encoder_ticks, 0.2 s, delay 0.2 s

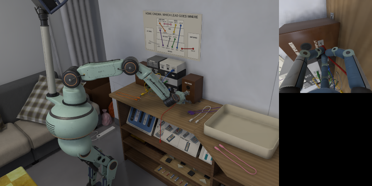R joints 47 71 66 106 60 79, 614 -411 77, 92 19 -33, -38 56 -74, 4, tips 0 -11 147, 7 4 136, -10 3 139. Torso joints 277. Base. Camera -704 -1300 923, 62 64 -45, 69 -72 -7
2581,2861,2794,3253,2730,2946,4,0,-11,147,7,4,136,-10,3,139,277,0,0,2048

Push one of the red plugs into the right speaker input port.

2584,2877,2752,3214,2738,2983,0,0,-9,145,-2,1,130,-1,1,134,277,0,0,2048
